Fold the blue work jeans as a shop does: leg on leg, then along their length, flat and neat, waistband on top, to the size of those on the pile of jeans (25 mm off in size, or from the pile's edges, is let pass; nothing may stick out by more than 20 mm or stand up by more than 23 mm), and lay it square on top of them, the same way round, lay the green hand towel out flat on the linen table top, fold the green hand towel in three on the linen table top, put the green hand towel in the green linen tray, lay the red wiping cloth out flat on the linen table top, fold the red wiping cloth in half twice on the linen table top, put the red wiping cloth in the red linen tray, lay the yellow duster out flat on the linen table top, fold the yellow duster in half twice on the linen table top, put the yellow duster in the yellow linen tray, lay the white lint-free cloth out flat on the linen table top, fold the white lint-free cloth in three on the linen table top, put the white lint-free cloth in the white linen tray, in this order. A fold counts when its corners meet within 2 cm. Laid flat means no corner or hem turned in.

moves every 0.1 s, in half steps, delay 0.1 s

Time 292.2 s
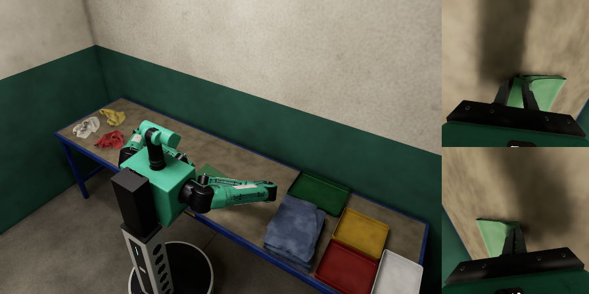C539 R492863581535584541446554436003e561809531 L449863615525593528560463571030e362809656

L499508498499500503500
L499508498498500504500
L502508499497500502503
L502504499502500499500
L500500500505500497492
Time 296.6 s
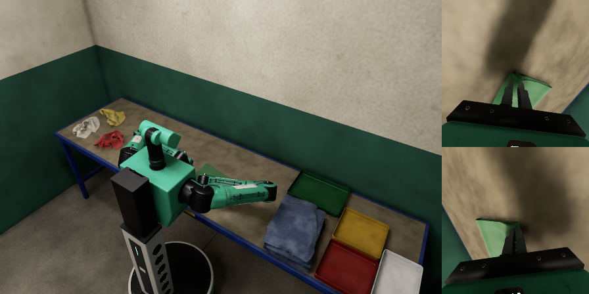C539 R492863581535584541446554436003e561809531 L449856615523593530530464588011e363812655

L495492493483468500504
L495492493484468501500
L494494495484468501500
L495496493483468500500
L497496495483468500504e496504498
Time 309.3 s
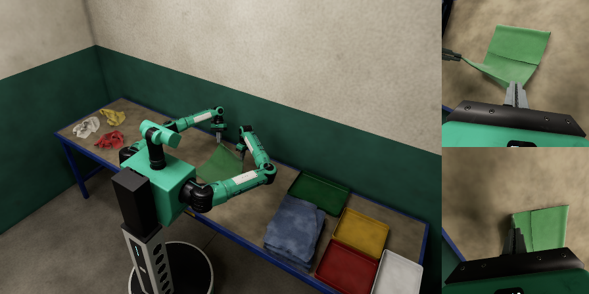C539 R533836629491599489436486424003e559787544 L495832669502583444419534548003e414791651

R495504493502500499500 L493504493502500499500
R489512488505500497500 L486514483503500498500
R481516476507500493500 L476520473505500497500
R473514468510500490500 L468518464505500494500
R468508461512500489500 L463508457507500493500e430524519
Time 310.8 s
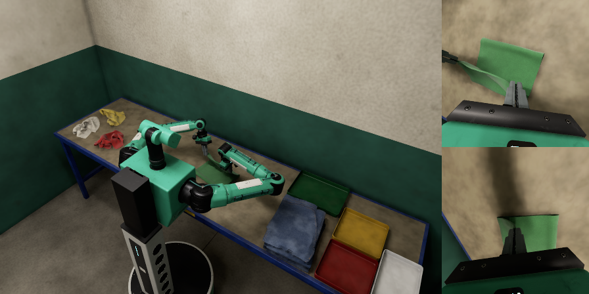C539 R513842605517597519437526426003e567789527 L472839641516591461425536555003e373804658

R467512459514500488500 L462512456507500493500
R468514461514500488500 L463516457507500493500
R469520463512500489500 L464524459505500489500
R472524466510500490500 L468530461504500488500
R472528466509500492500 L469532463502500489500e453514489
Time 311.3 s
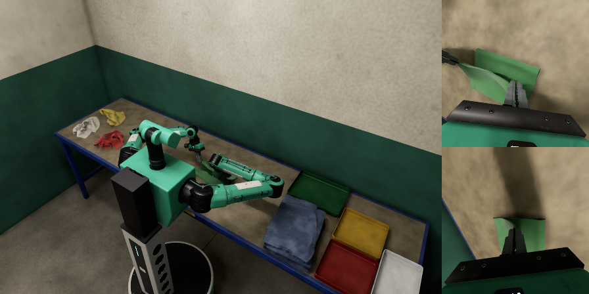C539 R505846595527591531441541431003e567794526 L463844630523591467428539557003e359808656

R473532468509500492500e491524508 L471534464502500489500
R476534468510500490500e490526510 L472536466504500488500
R477536470509500492500e488530508 L473542468503500491500
R479538473507500493500e487534506 L476546473502500492500
R484536480507500495500e489530505 L482542478500500493500
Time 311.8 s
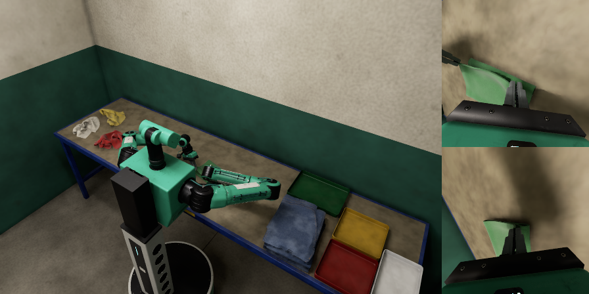C539 R498856587534586538444551434003e564801528 L455855622532589469432545558003e346812651

R489530484505500497500 L487534482498500494500
R493518490 L494520487
hold
R498500497
hold
hold
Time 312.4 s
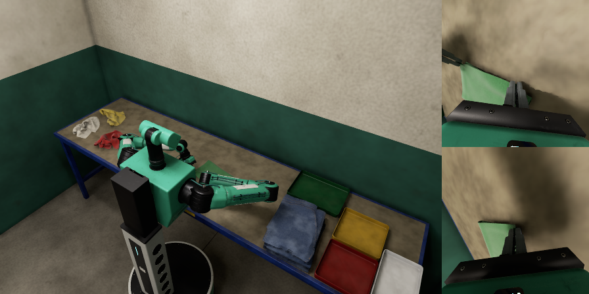C539 R496861584536584541446554436003e562807529 L453861619536588469433547558003e341815648

hold
R503488505500502500500 L505484507502502503500
R506474513498506501500 L509468516503504508500
R510464518496508505500 L510452525504508512500
R511456524495510506500 L512444528505510514500
R515452526495508506500 L517440532502508513500
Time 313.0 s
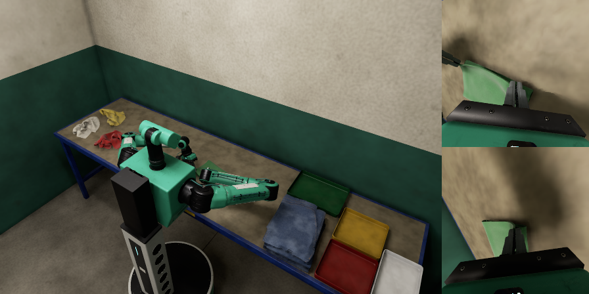C539 R497857587535585538443552437003e562804530 L454856622530590469433543560003e346812651

R517452527493504507500 L522444531498504511500
R520452530490502510500 L524444532495502511500
R522454531491502511500 L526446533494502509500
R523456530491500511500 L528446534493500507500
R523456530488500511500 L528448534493500507500
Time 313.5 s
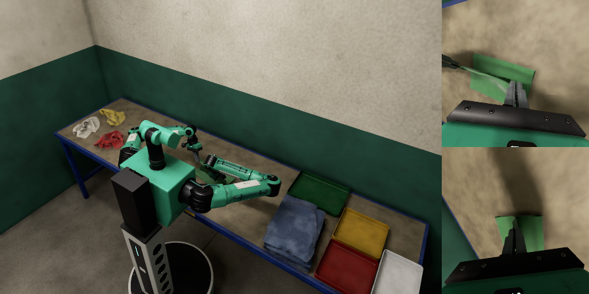C539 R502844595530591530436542436003e564796531 L460840631519592466431537562003e358806656

R527462532488500511500e506468498 L532456536493500507500
R532470536489500512500 L537466540493500507500
R536474538487500514500 L541472545491500508500
R536478538487500514500 L543476545492500510500
R536478541489500512500 L545476547492500510500
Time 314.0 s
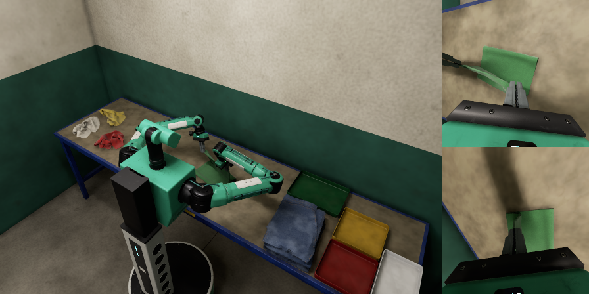C539 R510836605519596519432527432003e566789530 L470830642512590458429537559003e372800658

R537482540487500514500 L543478545491500508500
R537488540486500515500 L543486545493500507500
R539496539486500515500 L545498547493500507500
R540502540486500515500 L545504547494500509500
R539506539486500515500 L544506543494498509500
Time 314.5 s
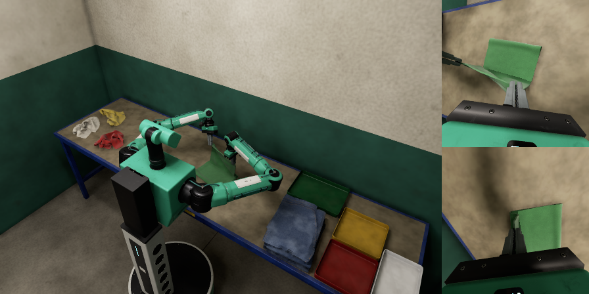C539 R520832616506600506430509429003e565787533 L482826656505587451426536557003e391795658

R530504530488500511500 L536504534495498506500
R522500521493500507500 L524504525498500504500
R510498510497500502500 L511500512
R503498501 L504498502500500500500
R499498498500500500500
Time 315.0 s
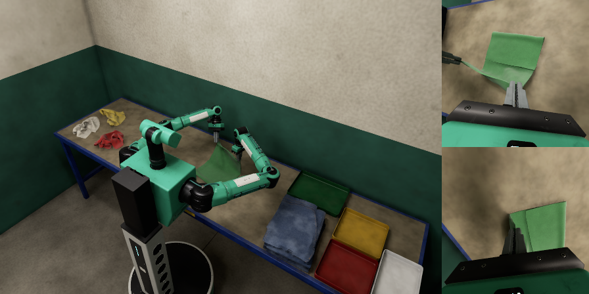C539 R528833624497600496430495429003e562788539 L491827664500585447424534555003e406792654

hold
hold
hold
hold
L496498498
hold
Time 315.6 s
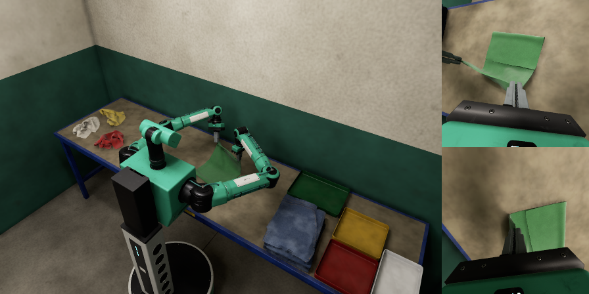C539 R528833624496600496430495429003e562788539 L491828664500585447424535555003e407792654

R499506498502500499500 L495508496502500499500e498498501
R499516498504500495500 L493522493503500498500
R492522491507500493500 L484528484505500494500
R479520480510502490500 L473528472507500493500
R468516468513500486500e511504478 L462520463507500493500
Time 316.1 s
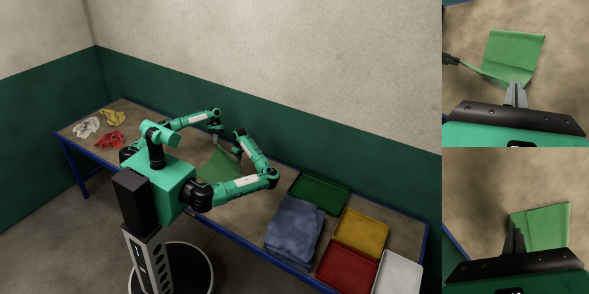C539 R527836623499600499430499429003e562790537 L489832663502586449425535556003e402794655

R464508462514500485500 L459512458507500493500
R463504460513500486500 L456508457509498492500
R463506460514500488500 L456508457508500490500
R461510461514500488500 L456512457508500490500
R463514460513500486500 L459514458509500492500e441512502
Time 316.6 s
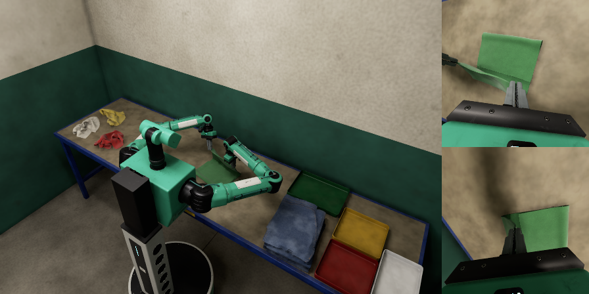C539 R518840614512599512430517430003e565791531 L479836652509589456427536558003e383801658

R461514461514500485500 L459516458509500492500e444510500
R461514461514500485500 L459516458509500492500e444512497
R461516461513500486500 L459520458508500490500
R463520465513500486500 L463524460505500489500
R466526465511500488500 L465530463504500488500
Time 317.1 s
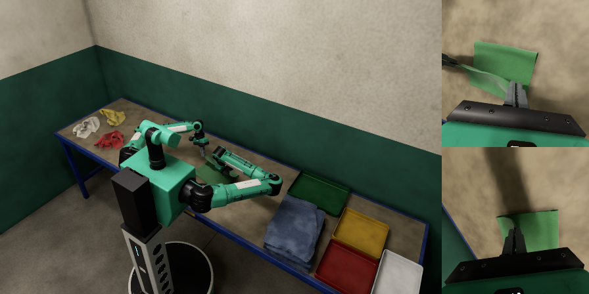C539 R508844604524594524434535434003e565794530 L468841641517592464430537561003e366804657

R468530468512500489500 L466534465504500488500
R471532469510500490500 L466536465504500488500
R471536469509500489500 L467538467503500486500
R475540474509500489500e487526514 L471544469501500487500
R479544476507500493500 L475548474500500490500
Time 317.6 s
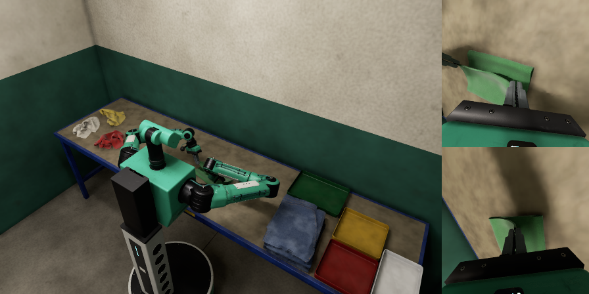C539 R500852595534588534438548438003e562801532 L459851632528590467435543562003e351810653

R485540481505500494500 L480544478500500493500
R487532485504500495500 L486534483499500496500
R492520488 L490520490
L497508495
hold
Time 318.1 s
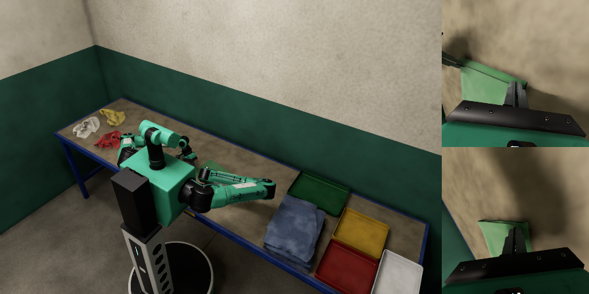C539 R496862591539584538441554440003e559808534 L454861627533588467437547562003e343814649

hold
hold
R498496497 L497496495
R497494492 L495494493
R495494489 L494494492
R495494489 L494494492
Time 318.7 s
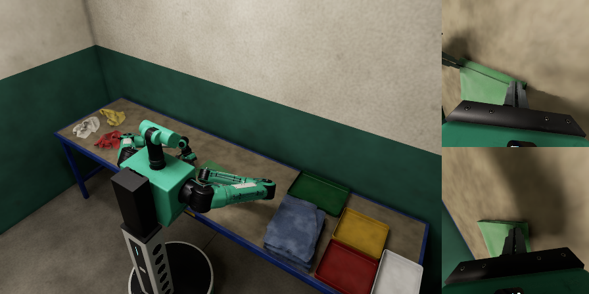C539 R495862591539584538441554440003e559808534 L453861627533588467437547562003e342814649

R494498492 L495498493
R494502492 L495500493
R495504489 L494502492
R495502489 L494502492
hold
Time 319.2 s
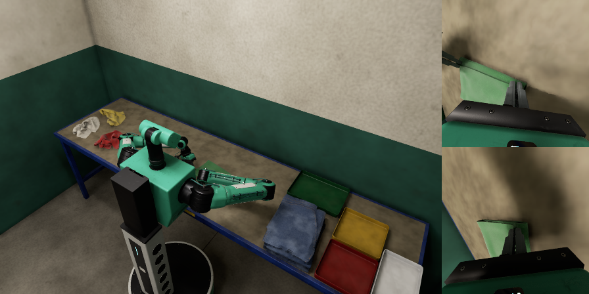C539 R494862588539584538441554440003e559809534 L452861625533588467437547562003e341814649

hold
hold
hold
R498486497 L500484500
R498472497 L500472500
R498466497 L500466500
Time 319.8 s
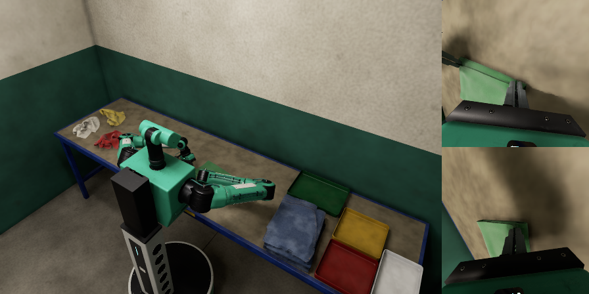C539 R494861588539584538441554440003e559809534 L452860625533588467437547562003e341814649

R499464498 L502466499e506484508
R500458500499500503500 L506460501499500503500e515480514
R504452502498500504500e511466502 L508452504497500507500
R507450503495500503500e515446507 L510450508497500509500
R507454503495500503500e513436508 L508452509497500509500
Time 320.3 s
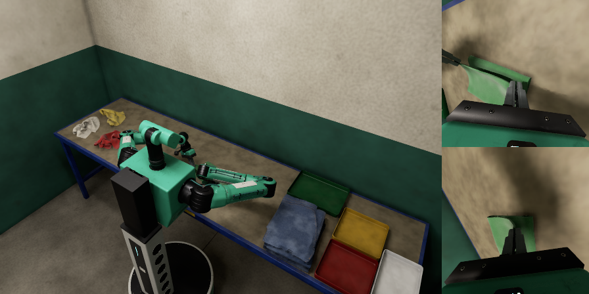C539 R494850588537585537440553440003e560803536 L453850626531589466436546562003e343809652

R504470502e509458503 L505468504
R502488499e504484499
hold
hold
hold
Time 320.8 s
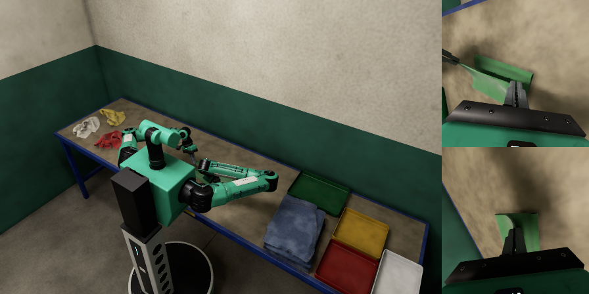C539 R495844589536586535439550439003e562794537 L454844627527589464434544561003e347806653

hold
R495516493502500499500 L495516493501500497500
R489532488505500497500 L490534490499500496500
R487540485507500495500 L486540487501500494500
R488538486504500495500 L489538488501500494500
R490532490502500496500 L493534490501500494500
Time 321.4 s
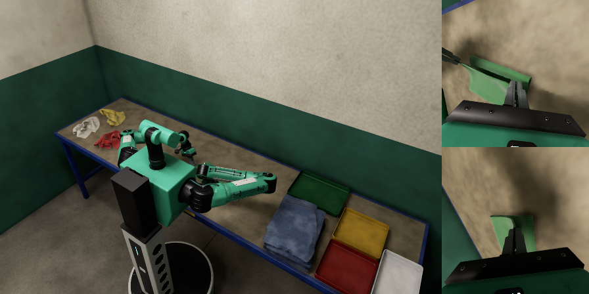C539 R493851587538584538440554440003e560799538 L452851626530589465436546561003e344809652

R494528492 L495528493
R494526492 L497524495503500498500
R495526493 L495526493503500498500
R495526493 L495526493
R497526495 L494522495502500499500
